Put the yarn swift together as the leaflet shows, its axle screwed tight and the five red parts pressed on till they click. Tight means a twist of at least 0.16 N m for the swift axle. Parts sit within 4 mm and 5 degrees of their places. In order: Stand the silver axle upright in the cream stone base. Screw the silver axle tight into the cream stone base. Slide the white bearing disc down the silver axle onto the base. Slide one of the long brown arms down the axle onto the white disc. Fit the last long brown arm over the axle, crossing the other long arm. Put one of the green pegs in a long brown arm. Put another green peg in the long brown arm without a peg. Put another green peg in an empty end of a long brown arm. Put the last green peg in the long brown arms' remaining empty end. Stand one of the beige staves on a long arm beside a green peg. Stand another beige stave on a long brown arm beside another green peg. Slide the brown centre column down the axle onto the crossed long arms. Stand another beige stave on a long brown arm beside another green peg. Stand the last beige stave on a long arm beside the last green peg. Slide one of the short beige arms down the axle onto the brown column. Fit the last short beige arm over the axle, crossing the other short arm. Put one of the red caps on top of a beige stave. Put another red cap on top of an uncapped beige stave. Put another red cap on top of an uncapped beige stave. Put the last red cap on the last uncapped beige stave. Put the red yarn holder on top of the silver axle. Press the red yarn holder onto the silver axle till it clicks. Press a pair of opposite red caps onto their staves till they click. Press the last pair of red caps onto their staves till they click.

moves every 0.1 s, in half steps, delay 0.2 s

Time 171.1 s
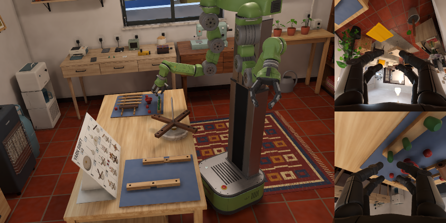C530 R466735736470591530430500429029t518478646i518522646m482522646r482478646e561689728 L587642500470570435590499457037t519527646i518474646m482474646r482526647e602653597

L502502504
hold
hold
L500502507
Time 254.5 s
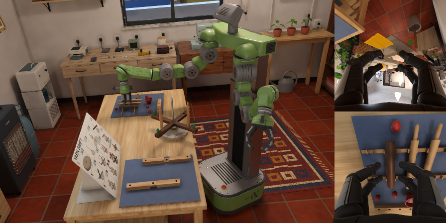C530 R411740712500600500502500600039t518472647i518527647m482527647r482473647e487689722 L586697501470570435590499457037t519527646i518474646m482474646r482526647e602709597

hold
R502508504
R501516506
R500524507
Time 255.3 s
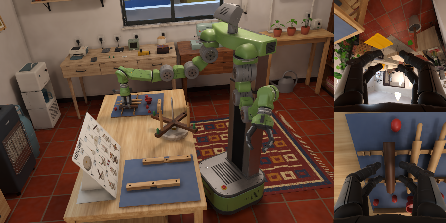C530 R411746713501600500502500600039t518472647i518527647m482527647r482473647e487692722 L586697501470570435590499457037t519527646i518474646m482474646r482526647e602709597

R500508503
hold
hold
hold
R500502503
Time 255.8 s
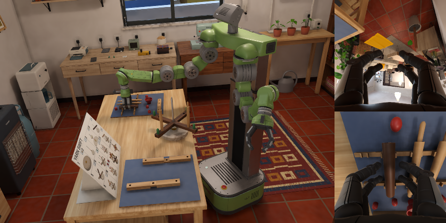C530 R411748713500600500502500600039t518472647i518527647m482527647r482473647e487693722 L586697501470570435590499457037t519527646i518474646m482474646r482526647e602709597

Rt500504500i500496500m500496500r500504500
Rt500510500i500491500m500491500r500509500
Rt500505500i500497500m500497500r500503500
Rt500507498i500490497m500490497r500510497
Rt500512495i500482493m500482493r500518493
Rt500518492i500474489m500474489r500526489
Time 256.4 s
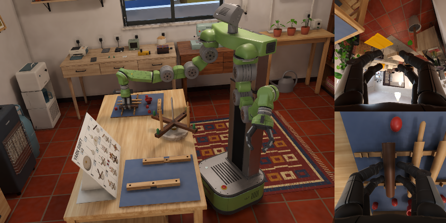C530 R411748713500600500502500600027t518479647i518521647m482521647r482478647e487693722 L586697501470570435590499457037t519527646i518474646m482474646r482526647e602709597

Ri500478490m500478490
hold
Rt500515494
hold
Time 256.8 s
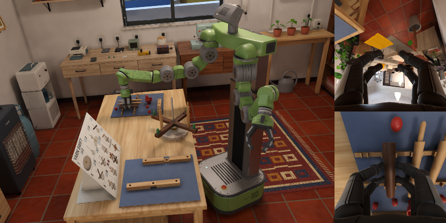C530 R411748713500600500502500600019t518482645i518517645m482517645r482482645e487693722 L586697501470570435590499457037t519527646i518474646m482474646r482526647e602709597

hold
R502490504
R502476504
R500466503
R502466501
R502478501
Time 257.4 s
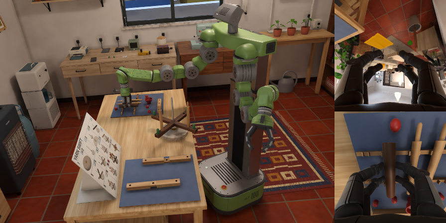C530 R411743713500600500502500600019t518482645i518517645m482517645r482482645e487691722 L586697501470570435590499457037t519527646i518474646m482474646r482526647e602709597

hold
hold
R500500503
R500498503
R502482501499500502500
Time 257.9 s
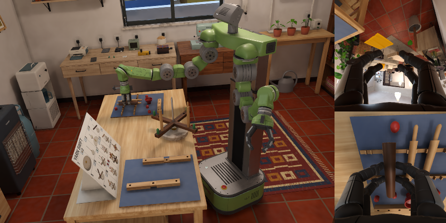C530 R411740713500600500502500600019t518482645i518517645m482517645r482482645e487689722 L586697501470570435590499457037t519527646i518474646m482474646r482526647e602709597

R505462496499500504500
R517440483501500513500
R536428467501500523500
R562428448498500533500
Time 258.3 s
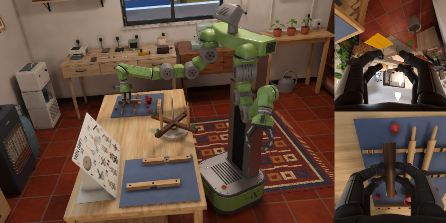C530 R412733711496600500502500600019t518482645i518517645m482517645r482482645e489689721 L586697501470570435590499457037t519527646i518474646m482474646r482526647e602709597

R579436434499498539500
R591448425500500542500
R592456421500500542500
R593458419498500540500
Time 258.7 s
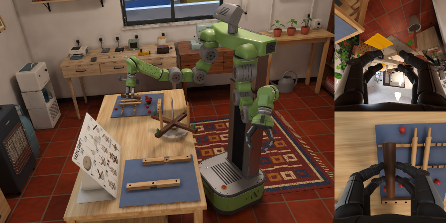C530 R424720700472596500501500600019t518482645i518517645m482517645r482482645e509701716 L586697501470570435590499457037t519527646i518474646m482474646r482526647e602709597

R590454422498498540500
R588450423500498542500
R585446423500500542500
R584442425498500540500
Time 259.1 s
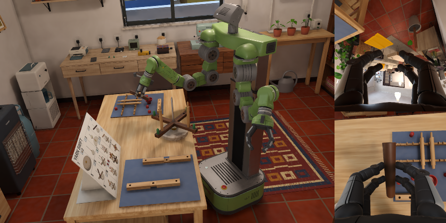C530 R442710683444583499500501600019t518482645i518517645m482517645r482482645e530712711 L586697501470570435590499457037t519527646i518474646m482474646r482526647e602709597

R583442426498498540500
R583438426498498540500
R580432427499500539500
R577428430499500539500
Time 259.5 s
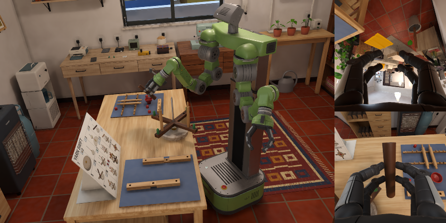C530 R460695665420560498499502600019t518482645i518517645m482517645r482482645e543717707 L586697501470570435590499457037t519527646i518474646m482474646r482526647e602709597

R575426433499500539500
R574426435499498539500
R572424434499498539500
R572426434498498538500
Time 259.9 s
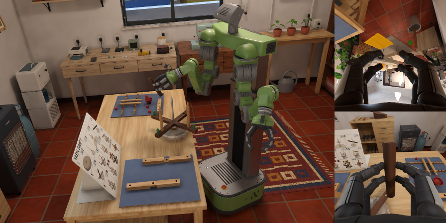C530 R476679650407536498498502600019t518482645i518517645m482517645r482482645e550716701 L586697501470570435590499457037t519527646i518474646m482474646r482526647e602709597

R572434434499498536500
R566452439500498534500t500514495i500478490m500478490r500522491
R553476450499498532500
R536512467500498524500
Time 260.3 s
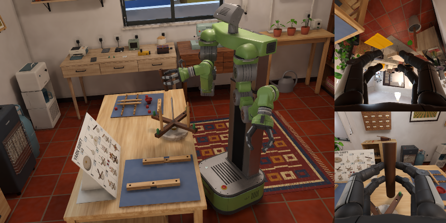C530 R490664636401511497497502600019t518482645i518517645m482517645r482482645e557714693 L586697501470570435590499457037t519527646i518474646m482474646r482526647e602709597

R519538484500500517500
R508550496
R502544501499500504500
R500526503
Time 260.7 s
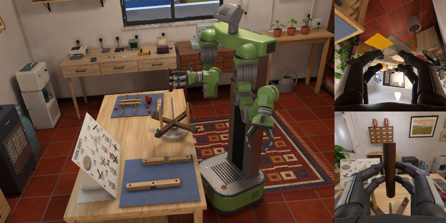C530 R495669631400498497497501600019t518482646i518517645m482517645r482482645e559719695 L586697501470570435590499457037t519527646i518474646m482474646r482526647e602709597

R499512504
hold
hold
hold
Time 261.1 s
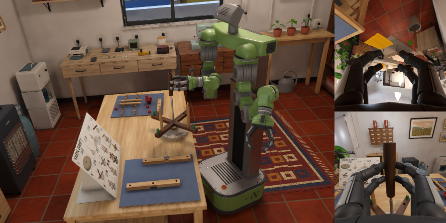C530 R495672631400498497497501600019t518482646i518517645m482517645r482482645e559721697 L586697501470570435590499457037t519527646i518474646m482474646r482526647e602709597

hold
R501500506
R503500507
hold
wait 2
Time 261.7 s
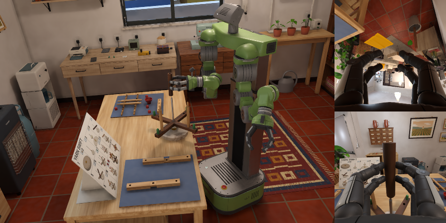C530 R495672631400498497497501600019t518482646i518517645m482517645r482482645e559721697 L586697501470570435590499457037t519527646i518474646m482474646r482526647e602709597

R503506502500500497500
R504512501499500494500
R504516501
R502516504
R501518506
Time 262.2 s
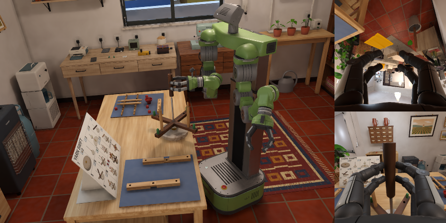C530 R495674630400500497497502600019t518482646i518517645m482517645r482482645e559721697 L586697501470570435590499457037t519527646i518474646m482474646r482526647e602709597

R499516504
R500510503
hold
R503504502
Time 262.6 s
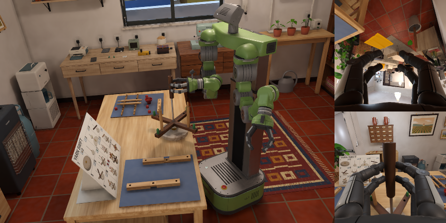C530 R495676630400500497497502600019t518482646i518517645m482517645r482482645e559722698 L586697501470570435590499457037t519527646i518474646m482474646r482526647e602709597

hold
R504504505
R503502507
R500502507
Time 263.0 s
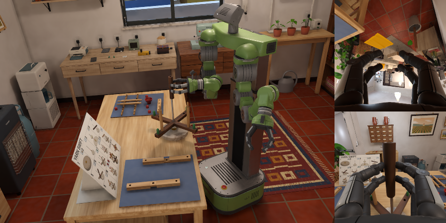C530 R496677630400500497497502600019t518482646i518517645m482517645r482482645e560722698 L586697501470570435590499457037t519527646i518474646m482474646r482526647e602709597

R498504506
R496504505
R499504502
R500506500
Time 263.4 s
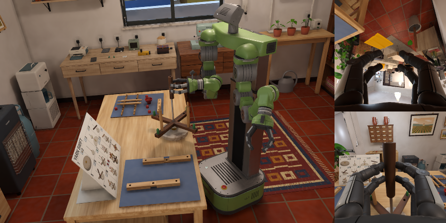C530 R495677631400500497497502600019t518482646i518517645m482517645r482482645e559722698 L586697501470570435590499457037t519527646i518474646m482474646r482526647e602709597

R503504500
R505504504m500477489r500521492
R505504506
R504504508
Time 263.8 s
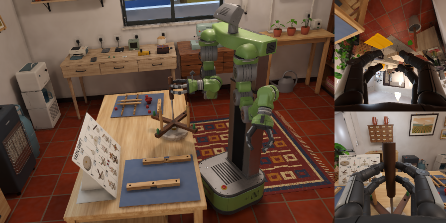C530 R495678630400500497497502600019t518482646i518517645m482517645r482482645e560722698 L586697501470570435590499457037t519527646i518474646m482474646r482526647e602709597

R501502508
hold
R498502503
R499502502
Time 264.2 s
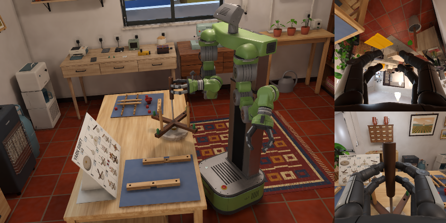C530 R495678631400500497497502600019t518482646i518517645m482517645r482482646e560723699 L586697501470570435590499457037t519527646i518474646m482474646r482526647e602709597

hold
hold
R501514506
R501528506
R501540506
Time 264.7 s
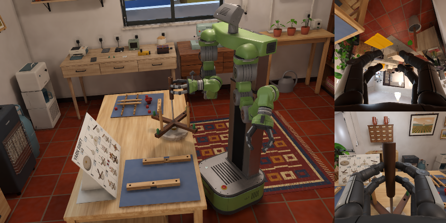C530 R495678630400500497497502600019t518482646i518517645m482517645r482482646e559723699 L586697501470570435590499457037t519527646i518474646m482474646r482526647e602709597

R500544503
R500550503
R499550504
R501550506
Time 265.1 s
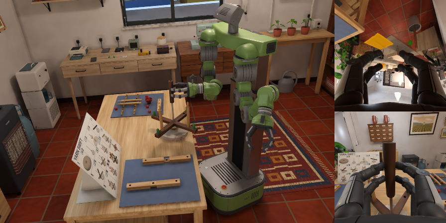C530 R495686630400500497497502600019t518482646i518517645m482517645r482482646e560726702 L586697501470570435590499457037t519527646i518474646m482474646r482526647e602709597

R504550505
R504552505501500498500
R501550506
R501550506
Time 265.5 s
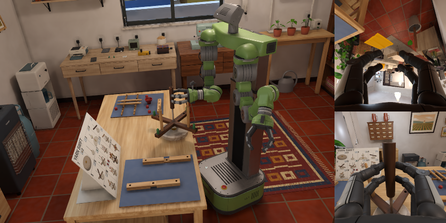C530 R495696631400500497497502600019t518482646i518517645m482517645r482482646e560729706 L586697501470570435590499457037t519527646i518474646m482474646r482526647e602709597

R501548506
R501550506
R500550503
R500548503
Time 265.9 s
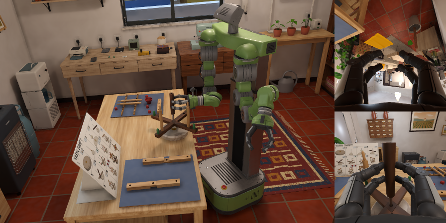C530 R495708631400501497497501600019t518482646i518516645m482516645r482482646e560731709 L586697501470570435590499457037t519527646i518474646m482474646r482526647e602709597

R500542503
R500536503
R500528503
R500518503
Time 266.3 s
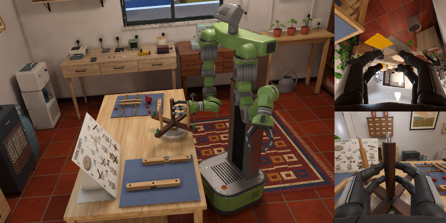C530 R495716631400501497497501600019t518482646i518516645m482517645r482482646e560733711 L586697501470570435590499457037t519527646i518474646m482474646r482526647e602709597

hold
R501504506
hold
Rr500522491
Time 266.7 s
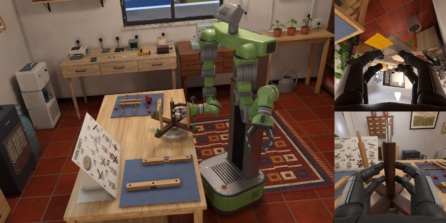C530 R495718631400500497497501600019t518482646i518516645m482517645r482482646e560733711 L586697501470570435590499457037t519527646i518474646m482474646r482526647e602709597

Rt500512496i500481492m500481492r500519493
Rt500505498i500492497m500492497r500508497
Rt500499500i500501500m500501500r500499500
Rt500499500
Rt500499500i500502500m500501500r500499500
Rt500498500i500502500m500502500r500498500
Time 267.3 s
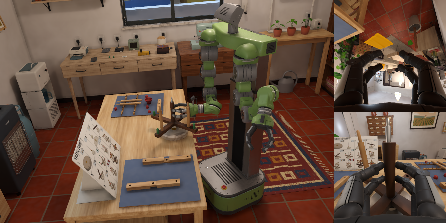C530 R495718631400501497497501600023t518480646i518518645m482518645r482480646e560733711 L586697501470570435590499457037t519527646i518474646m482474646r482526647e602709597

Rt500496500i500504500m500504500r500495500
Rt500494500i500507501m500507501r500494500
hold
Ri500505501m500505501
hold
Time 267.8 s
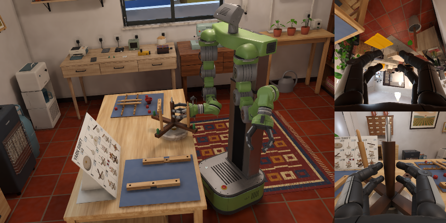C530 R495719631400501497497501600033t518475646i518524646m482523646r482475646e560733711 L586697501470570435590499457037t519527646i518474646m482474646r482526647e602709597

R513500502r500499500
R529500504
R542500503
R545502505
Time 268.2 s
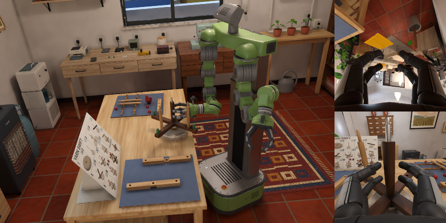C530 R498718631400501497497501600038t518473646i518527646m482527646r482473646e560733711 L586697501470570435590499457037t519527646i518474646m482474646r482526647e602709597

R531502505
R512502504
hold
hold
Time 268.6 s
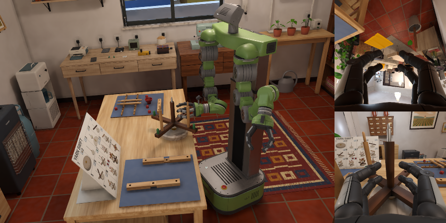C530 R504718631400501496496501600038t518473646i518527646m482527646r482473646e562733711 L586697501470570435590499457037t519527646i518474646m482474646r482526647e602709597

R491502523498502499500t500501500i500499500m500499500r500501500
R479500546498506496500t500500501
R471494578497514490500t500507498i500489497m500489497r500511497
R471488602495522486500t500501500i500498500m500499500r500501500
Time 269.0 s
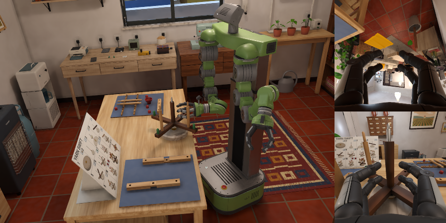C530 R503719633400501498498502600037t518474646i518527646m482526646r482473646e561733714 L586697500470570435590499457037t519527646i518474646m482474646r482526647e602709597

R472480621493528483500t500503500i500496500m500496500r500504500
R474472629490534480500t500511497i500486496m500486496r500514496
R476468633490536480500t500501500i500498500m500498500r500501500
R477470631489538477500i500505502m500504502r500496502
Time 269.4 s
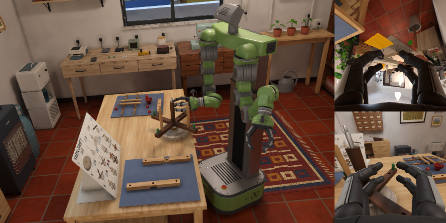C530 R497715655402512512513505599028t518477646i518521646m482521646r482478646e560732724 L586697501470570435590499457037t519527646i518474646m482474646r482526647e602709597

R476472633488538476500t500494502i500509503m500509503
R474472632488536476500
R469472633486534475500
R460476634484532474500
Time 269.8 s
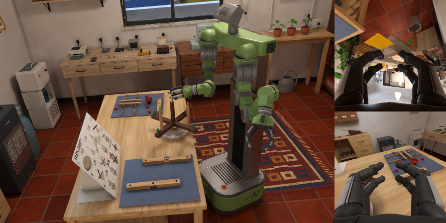C530 R492708685412532536541509591029t518477646i518522647m482522647r482478647e561728730 L586697501470570435590499457037t519527646i518474646m482474646r482526647e602709597

R447484632484526471500
R434496623485518467500
R416514602487506463500
R399530582489492460500
